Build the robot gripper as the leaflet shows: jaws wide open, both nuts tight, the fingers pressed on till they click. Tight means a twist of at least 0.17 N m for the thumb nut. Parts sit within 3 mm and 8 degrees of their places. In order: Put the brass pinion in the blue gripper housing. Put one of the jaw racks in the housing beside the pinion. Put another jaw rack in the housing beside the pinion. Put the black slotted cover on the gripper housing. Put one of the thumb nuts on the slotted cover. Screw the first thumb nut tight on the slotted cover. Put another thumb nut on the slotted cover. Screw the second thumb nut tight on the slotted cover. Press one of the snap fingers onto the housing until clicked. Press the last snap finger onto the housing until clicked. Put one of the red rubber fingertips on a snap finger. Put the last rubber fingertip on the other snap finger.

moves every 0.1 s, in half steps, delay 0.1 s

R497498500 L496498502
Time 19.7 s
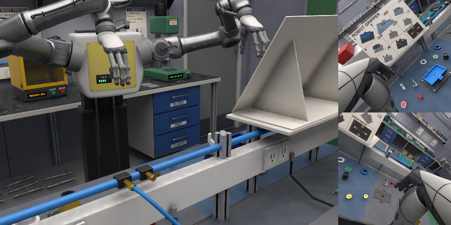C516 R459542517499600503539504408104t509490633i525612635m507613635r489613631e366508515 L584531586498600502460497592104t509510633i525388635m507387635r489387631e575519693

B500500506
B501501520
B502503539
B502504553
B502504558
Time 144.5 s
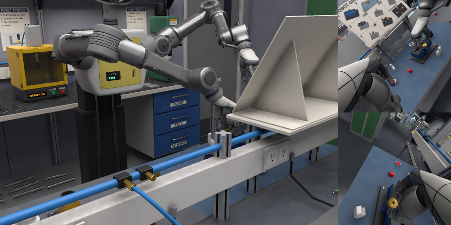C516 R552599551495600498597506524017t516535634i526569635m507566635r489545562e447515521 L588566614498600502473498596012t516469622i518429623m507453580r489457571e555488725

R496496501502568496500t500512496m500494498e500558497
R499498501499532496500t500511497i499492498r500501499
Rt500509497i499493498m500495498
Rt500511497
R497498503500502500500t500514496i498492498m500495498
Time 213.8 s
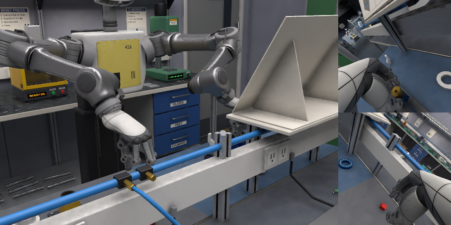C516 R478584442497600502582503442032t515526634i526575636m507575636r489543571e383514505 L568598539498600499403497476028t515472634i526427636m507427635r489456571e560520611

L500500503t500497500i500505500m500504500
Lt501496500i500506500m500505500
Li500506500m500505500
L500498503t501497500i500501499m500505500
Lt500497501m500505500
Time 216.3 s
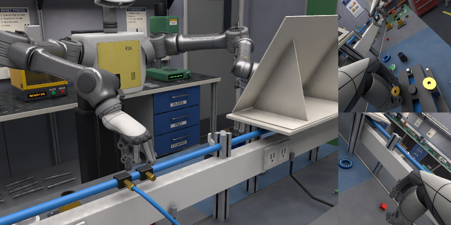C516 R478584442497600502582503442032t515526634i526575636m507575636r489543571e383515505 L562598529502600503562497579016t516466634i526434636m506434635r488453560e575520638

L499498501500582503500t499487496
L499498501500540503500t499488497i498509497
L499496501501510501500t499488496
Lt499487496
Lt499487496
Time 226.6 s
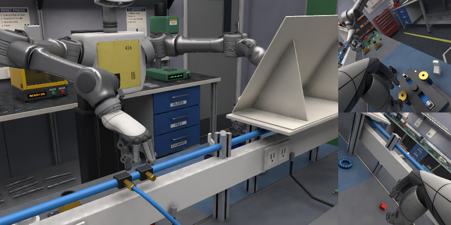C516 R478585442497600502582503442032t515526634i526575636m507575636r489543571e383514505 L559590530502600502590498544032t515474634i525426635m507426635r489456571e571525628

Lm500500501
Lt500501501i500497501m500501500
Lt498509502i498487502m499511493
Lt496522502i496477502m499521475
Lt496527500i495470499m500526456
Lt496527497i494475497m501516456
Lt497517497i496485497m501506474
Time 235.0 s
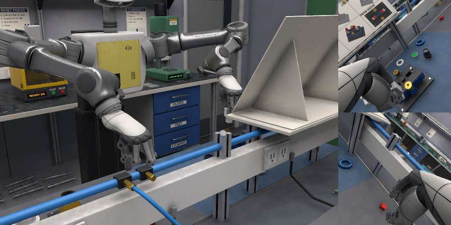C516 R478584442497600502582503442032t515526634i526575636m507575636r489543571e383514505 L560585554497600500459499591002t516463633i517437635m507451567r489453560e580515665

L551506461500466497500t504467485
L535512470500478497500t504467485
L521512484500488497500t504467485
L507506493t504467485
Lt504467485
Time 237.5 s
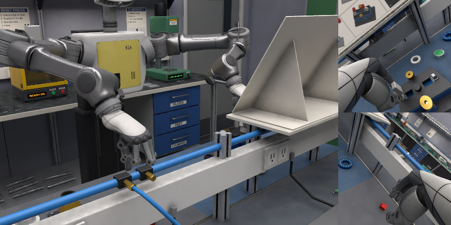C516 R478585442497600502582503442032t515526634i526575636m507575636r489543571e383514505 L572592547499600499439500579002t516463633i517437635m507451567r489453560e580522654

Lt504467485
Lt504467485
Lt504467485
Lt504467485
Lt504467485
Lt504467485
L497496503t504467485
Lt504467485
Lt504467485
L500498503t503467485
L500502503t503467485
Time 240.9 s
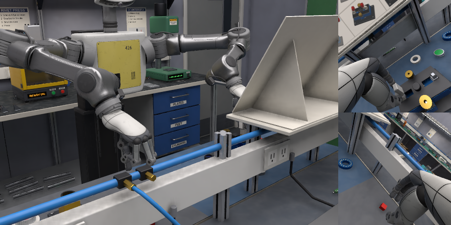C516 R478585442497600502582504442032t515526634i526575636m507575636r489543571e383514505 L572593547499600499439500579005t516465634i517436635m507452572r489455564e580522654

L500496503t500501500i500499500m500500498
Lm500500498
Lt500501500i500499499
Lt500502500
L497488503t499505500i499494500r500500501
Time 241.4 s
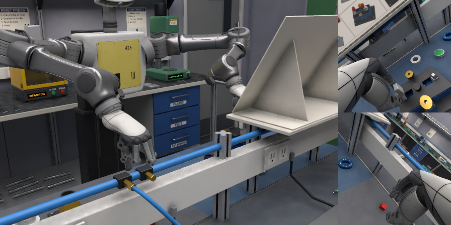C516 R478585442497600502582503442032t515526634i526575636m507575636r489543571e383514505 L572592547499600499439500579007t516466634i517434636m507452570r489454562e580521654

L497474503t499507500i499492500m500501505r500502504
L502454509t499505500m500500505r500501506
L508440517500502500500t500502500m500500504r500501506
L525452534500510500500m500500502r500501505e502466544
L552486550500518500500m500500502e506480565
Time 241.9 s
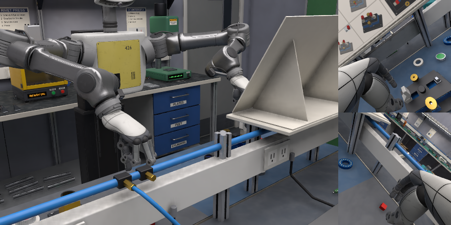C516 R478585442497600503582504442032t515526634i526575636m507575636r489543571e383514505 L573583549499600499440500580017t515473634i516426636m507453574r489455568e580517657

L577518552501522501500r500501502e505498568
L593532537501522501500m499500502e503506548
L599534513501520501500m499500502
L598530494500518500500m500500502
L596528483500516500500m500500502
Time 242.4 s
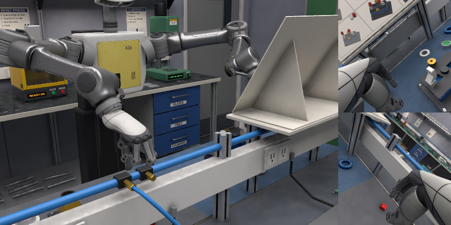C516 R478584442497600502582503442032t515526634i526575636m507575636r489543571e383514505 L593588556498600501456498590017t515472634i516426636m507453577r489456571e580515671

L595526476500514500500m500500502
L586520473500512500500m500500502
L575518472500510497500m500500502
L558514474500506497500
L543510479499504499500
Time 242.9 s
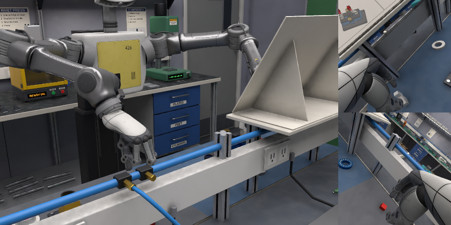C516 R478585442497600502582503442032t515526634i526575636m507575636r489543571e383514505 L615595549498600502467497594017t515472634i516426636m507453580r489456571e580518662

L526504487499504499500e496508463
L510500496
hold
L497500503
hold
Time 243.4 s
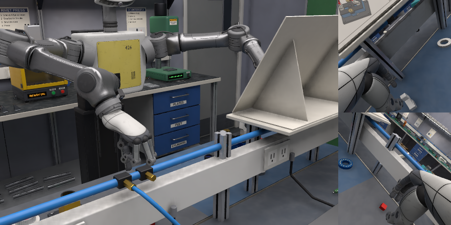C516 R478584442497600502582503442032t515526634i526575636m507575636r489543571e383514505 L620596547498600502469498595017t515472634i516426636m507453580r489456571e580519656

L499508501
L496522501500498500500
L494534503
L497538503500498500500
L499534501
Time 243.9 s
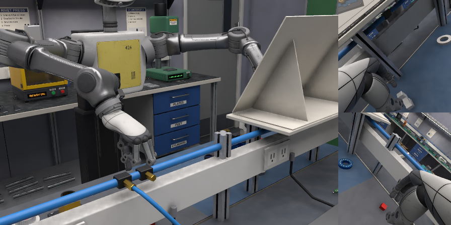C516 R478585442497600502582504442032t515526634i526575636m507575636r489543571e383514505 L620601547498600502468498595017t515472634i516426636m507453580r489456571e580521656

L499526501
L497514503
hold
hold
L499498501
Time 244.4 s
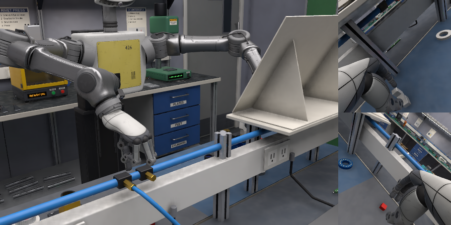C516 R478584442497600502582503442032t515526634i526575636m507575636r489543571e383514505 L620606547498600502468498595017t515472634i516426636m507453580r489456571e580525655

hold
Lt501496500i500504500
L501500501t501494500i500505500
Li500505500
Lt501495500i500506500
Lt501496500i501506500
Lt501496500i501506500
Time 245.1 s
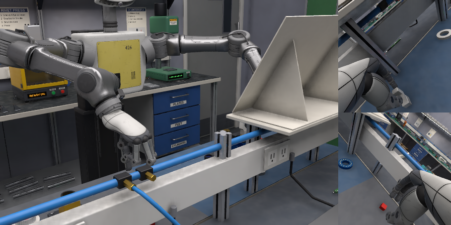C516 R478585442497600502582504442032t515526634i526575636m507575636r489543571e383514505 L621607547498600502468498595008t516466634i517431636m507453580r489456571e580525655

Lt501496500i501506500
Lt501496500i500506500
Lt501496500i500506500
Lt501494498i501507497
Lt502481492i504520491m500500497r500500498
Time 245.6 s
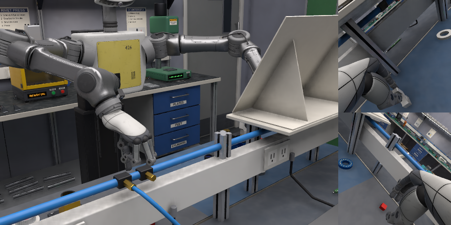C516 R478584442497600502582504442032t515526634i526575636m507575636r489543571e383514505 L620606547498600502468498595000t516462635i517439637m507453580r489456571e580525655

Lt504468485i507531483r500500497
Lt504465483i506533481m500500496r500500497
L499494501t504466483i505533481m500500497r500500497
L499488501t504466483m500500497r500500497
L497482503t504466483m500500497r500500497
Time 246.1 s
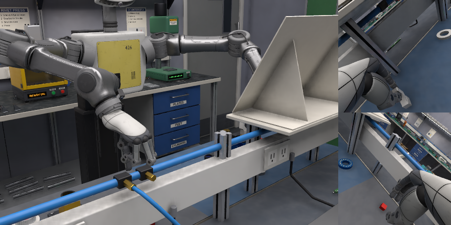C516 R478585442497600502582504442032t515526634i526575636m507575636r489543571e383514505 L621606547498600502468498595000t517460634i518441635m507453576r489456568e580525655

L497476503t504467484m500500497r500500497
L497470503t504467484m500500497r500499497
L497466503t504467484m500500497r500499497
L499464501t504467483m500500497
L499468501t504467483m500500497r500499498
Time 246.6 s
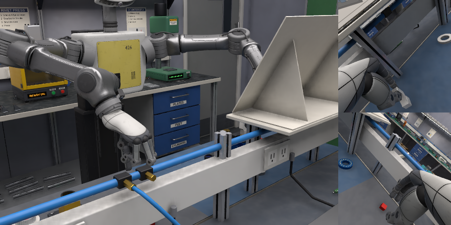C516 R478584442497600502582504442032t515526634i526575636m507575636r489543571e383514505 L620601547498600502468498595000t517460634i518441635m507453572r489456563e580522656

L497474503t504467484m500499498
L497482503t504467484m500499498r499499499e498490491
L499488501t504467484r499499499
Lt504467484m500499499
Lt504467484
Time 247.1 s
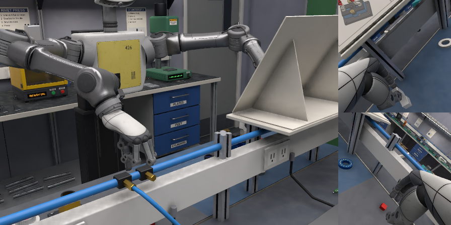C516 R478585442497600502582504442032t515526634i526575636m507575636r489543571e383514505 L621595547498600502468498595000t517460633i518440635m507452568r489454561e580519656

Lt504467484
Lt504467484
Lt504467484
L497500503t504467484
Lt504467484
L497498503t504467484
Lt504467484
Lt504467484
L494496503500498500500t504467484
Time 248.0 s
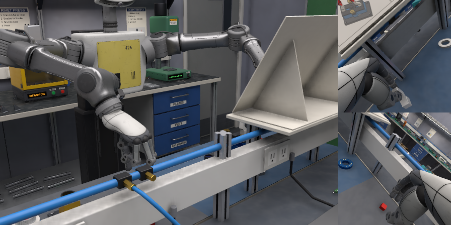C516 R478584442497600502582504442032t515526634i526575636m507575636r489543571e383514505 L620595547498600502468498595000t517460633i518440635m507451568r488454560e580519657

L477486513500492500500t504467484
L455476525500482500500t504467484
L429472538500470500500t504467484
L409474545500460500500t504467484
L399478546499454499500t504467484
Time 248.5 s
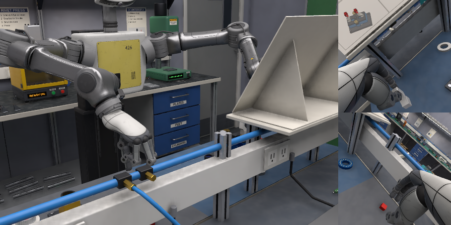C516 R478584442497600503582504442032t515526634i526575636m507575636r489543571e383514505 L610591553498600501453498588000t517460633i518440635m507451568r488454560e580516663

L395480542499450499500t504467484
L394482535500446500500t504467484e498494486
L394480526501442501500t504467484e496490457
L397480518503440500500t504467484e494492435
L403482510503438500500t504467484e490496412
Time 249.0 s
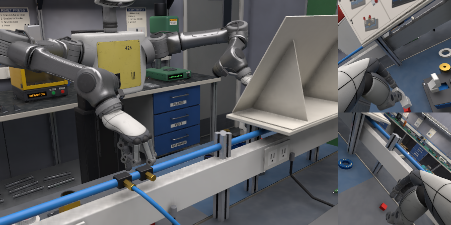C516 R478584442497600502582504442032t515526634i526575636m507575636r489543571e383514505 L585586564499600498418500557000t517460633i518441635m507451568r488454560e580514667

L414486500504438499500t504467484e483498396
L420486489504438499500t504467484e475498384
L429488478504440499500t504467484e467494378
L438486467504440499500t504467484e453470375
L447488457504438499500t504467484e435444372
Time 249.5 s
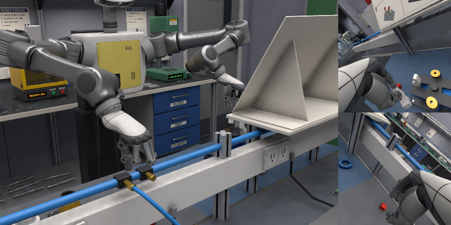C516 R478584442497600502582504442032t515526634i526575636m507575636r489543571e383514505 L565582565501600498400501506000t517460633i518441635m507451568r488454560e576513644

L453490448504438499500t504467484e419434373
L462490437504440499500t504467484e408436378
L471490429501442499500t504467484e399446384
L482496430501448499500t504467484e401468398
L492500437501456499500t504467484e410486414
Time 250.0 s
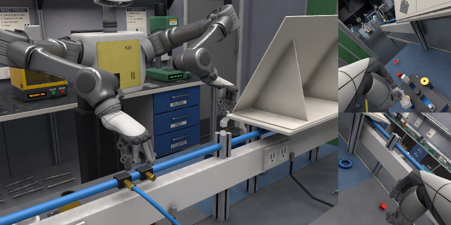C516 R478585442498600502582503442032t515526634i526575636m507575636r489543571e383514505 L554580552502600501411502454000t517460633i518441635m507451568r488454560e556498613

L496506455500470500500t504467484e427498434
L499510469499480499500t504467484e446504452
L499506484499490499500t504467484e469508472
L500500497t504467484e488506487
Lt504467484e496508496
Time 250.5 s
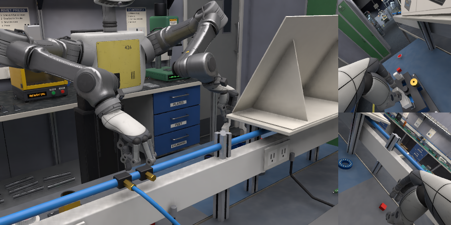C516 R478585442498600502582503442032t515526634i526575636m507575636r489543571e383514505 L552582543502600502423503436000t517460633i518441635m507451568r488454560e540495599

Lt504467484
Lt504467484
Lt504467484
Lt504467484
L501498504t504467484
L503498503t504467484
Lt504467484
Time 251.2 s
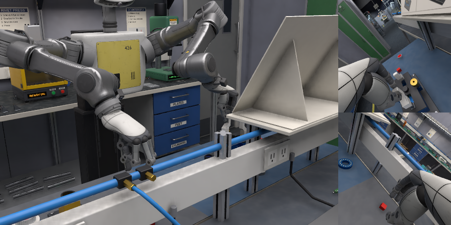C516 R478585442498600502582503442032t515526634i526575636m507575636r489543571e383514505 L552582543503600502423503437000t517460633i518441635m507451568r488454560e540495599

Lt504467484
Lt504467484
Lt504467484i507534481
L501502504t504467484
L501508504t504467484
L500514503t504467484
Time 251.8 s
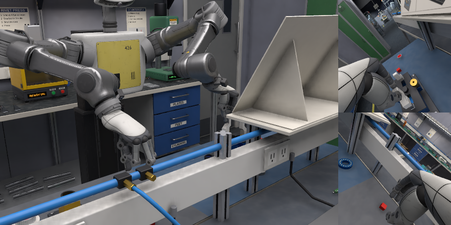C516 R478585442498600502582503442032t515526634i526575636m507575636r489543571e383514505 L553583543503600502423503437000t517460633i517441635m507451568r488454560e540496599

L500514503t504467484
L500512503t504467484
L500508503t504467484
L498506504t504467484
L498504504t504467484
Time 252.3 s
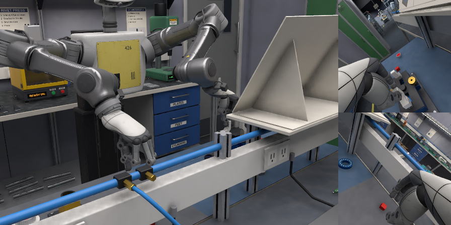C516 R478585442497600502582503442032t515526634i526575636m507575636r489543571e383514505 L553586543503600502423503437000t517460633i517441635m507451568r488454560e540498598

L500502503t504467484i507534481
Lt504467484
L501500504t503467484
Lt504467484
Lt504467484
L500500503t504467484
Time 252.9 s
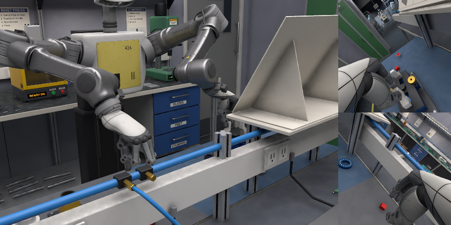C516 R478585442497600503582503442032t515526634i526575636m507575636r489543571e383514505 L553587543503600502423503437000t517460633i518441635m507451568r488454560e540498598

L500506503t504467484
L500512503t504467484
L500512503t504467484
L500510503t504467484
L500508503t503467484
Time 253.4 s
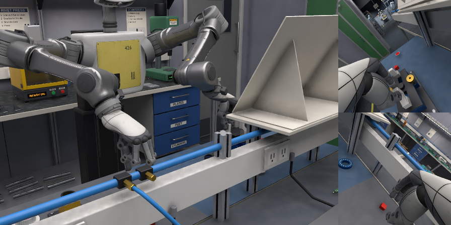C516 R478585442497600502582503442032t515526634i526575636m507575636r489543571e383514505 L553589543503600502423503437000t517460633i518441635m507451568r488454560e540500597

Lt503467484
L500504503t503467484
Lt503467484
Lt503467484
Lt503467484
L500502503t502474489i505528486
L500498503t501482493i504520491r500499500
L500494503t500487496i502516494
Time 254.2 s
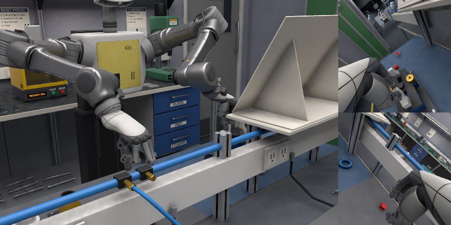C516 R478585442498600502582503442032t515526634i526575636m507575636r489543571e383514505 L553590543503600502423503437000t517460633i518440635m507451568r488454560e540500597

L500492503t500490497i502512495
L500490503t500492498i502509497
L498488504t499494498i501508497
L498488504t499495499i501506498m500500501r500501501
Lt500496499i501506498m500501502r501501502
